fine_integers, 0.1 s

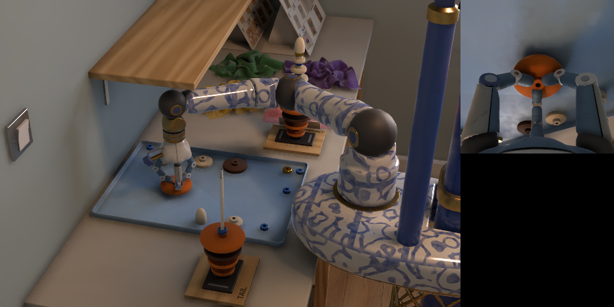R 583 -49 23, 1 0 -100, 50 -86 0, 16, tips 0 -15 131, 15 8 132, -14 7 132. Base. Camera -99 1492 1184, 27 -80 -54, -95 -32 -1
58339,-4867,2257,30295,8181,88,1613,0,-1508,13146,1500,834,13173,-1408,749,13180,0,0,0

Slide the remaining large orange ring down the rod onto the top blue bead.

54901,-4715,2285,30360,8123,10,119,0,-1061,12852,562,377,12577,-532,357,12674,18,1,2
